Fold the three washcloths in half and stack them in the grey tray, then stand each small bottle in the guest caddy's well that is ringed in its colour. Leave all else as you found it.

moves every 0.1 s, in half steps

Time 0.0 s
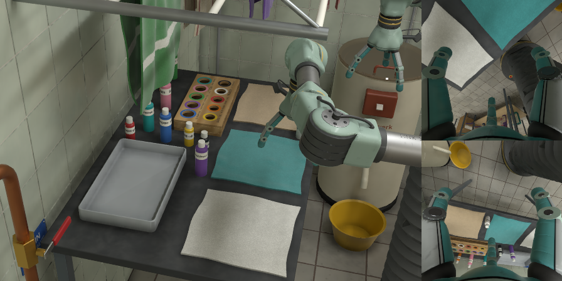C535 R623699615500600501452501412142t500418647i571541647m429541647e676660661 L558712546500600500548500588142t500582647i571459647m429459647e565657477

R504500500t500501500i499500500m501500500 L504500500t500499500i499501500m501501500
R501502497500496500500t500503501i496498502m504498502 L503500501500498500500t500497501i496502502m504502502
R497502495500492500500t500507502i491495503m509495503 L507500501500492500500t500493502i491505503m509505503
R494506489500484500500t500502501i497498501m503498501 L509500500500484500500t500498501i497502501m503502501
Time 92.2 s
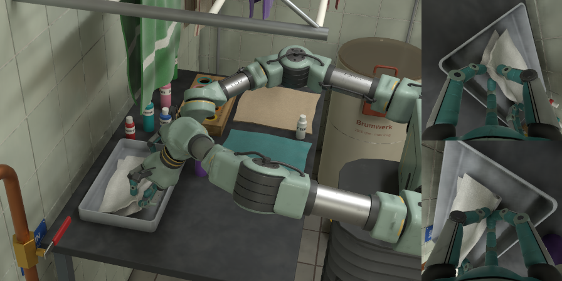C535 R471749573454588511586547479001t500488644i503506642m494502642e562684596 L463743530450586512417448520022t500519647i516490647m483490647e530679464

L500470500503500510500
L498472501503500510500
L496474500502500508500
L497480499501500506500
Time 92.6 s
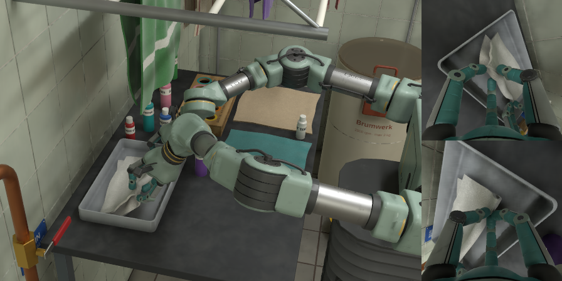C535 R471749573454588511586547479001t500488644i503506642m494502642e562684596 L462739530446583513419444519022t500519647i516490647m483490647e530676462

hold
hold
L502496499
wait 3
L508498498e500498504
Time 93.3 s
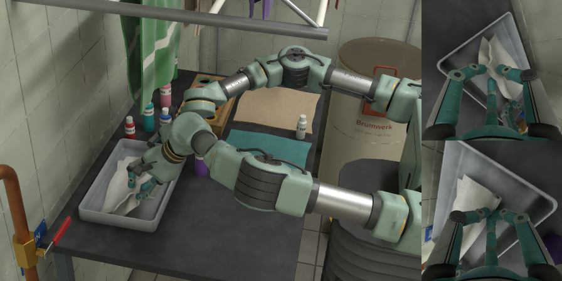C535 R471749573454588511586547479001t500488644i503506642m494502642e562684595 L462738530445582513420443519022t500519647i516490647m483490647e530676462

L512498496
L521498493501500502500
L527498492
L534498491500500504500
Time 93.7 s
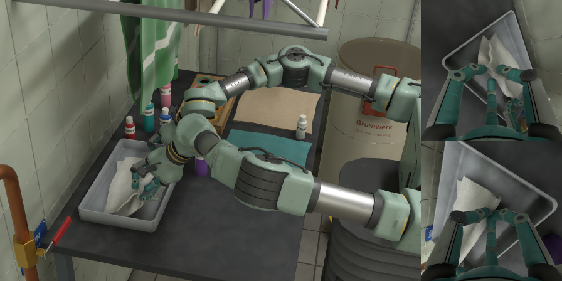C535 R471749573454588511586547479001t500488644i503506642m494502642e562684596 L465738529444582514420442519022t500519647i516490647m483490647e531674461

L536496492
L535496490500500504500
L535492490502500504500
L534488491501502506500
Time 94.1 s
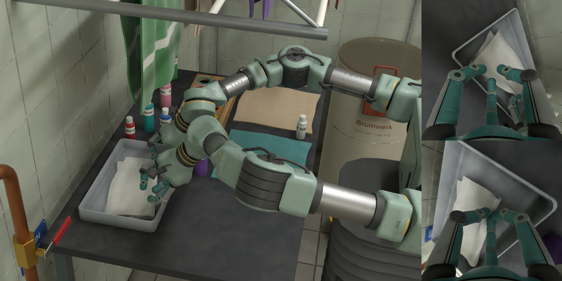C535 R471749573454588511586547479001t500488644i503506642m494502642e562684596 L470738528442580514422441519022t500519647i516490647m483490647e531672457

L530482493
L524482494500500504500
L519484497
L512488498501500502500
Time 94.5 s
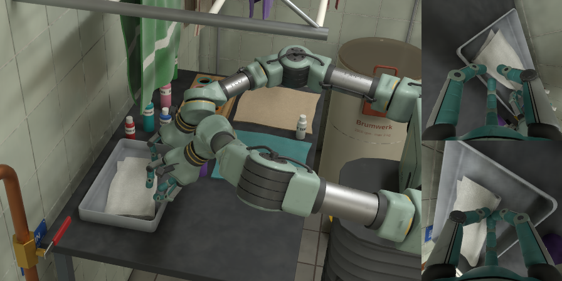C535 R471749573454588511586547479001t500488644i503506642m494502642e562684595 L474736527440579514423439519022t500519647i516490647m483490647e531669455

hold
hold
hold
hold
L496498500t500499500i499501500m501501500
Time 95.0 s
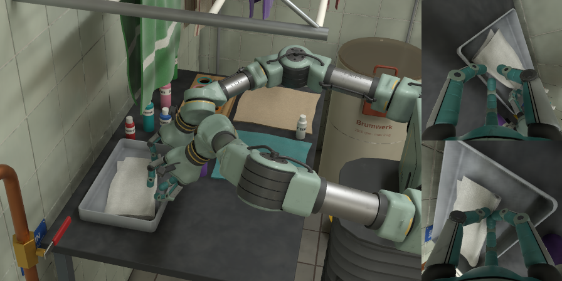C535 R471749573454588511586547479001t500488644i503506642m494502642e562684595 L474735527440579515424438519022t500519647i516490647m483490647e531668454

L487498500t500497500i497502500m503502500
L475500504501500502500t500495498i493505497m507504497
L464502506t500497500i497502500m503502500
L459504509500500504500t500496498i494504497m506503497
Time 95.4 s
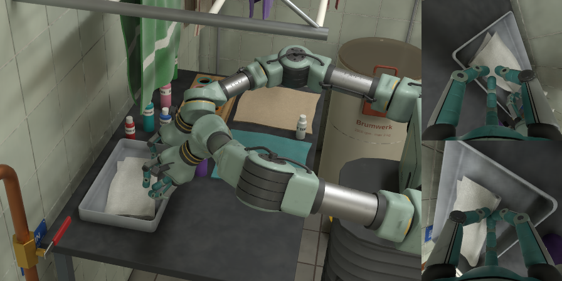C535 R471749573454588511586547479001t500488644i503506642m494502642e562684595 L469735528440578515424438518012t500515646i512493646m488493646e531670455

L455506509t500489495i487507492m513507492
L455510509500500504500t500497501i498501501m502501501
L455514509i501499503
L457520509502500504500t500500502m498499503
